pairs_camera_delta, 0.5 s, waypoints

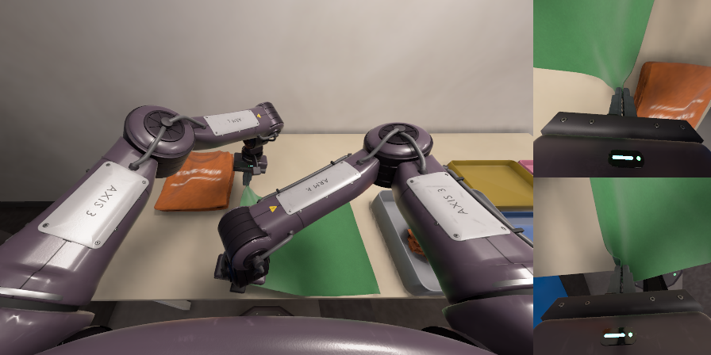R -79 262 514, -21 53 82, 97 21 11, 2. L -77 16 719, -21 68 70, -97 -7 -22, 2. Base. Head 0 50. Camera 679, 0 -64 -77

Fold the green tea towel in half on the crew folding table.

R: position x=-2 y=+1 z=+0 rotation rx=-0.1 ry=+0.1 rz=-0.1 grip=-2 | L: position x=-2 y=+0 z=+0 rotation rx=+0.1 ry=+0.1 rz=+0.0 grip=-2 | base forward=+0 left=-12 turn_left=+0.0
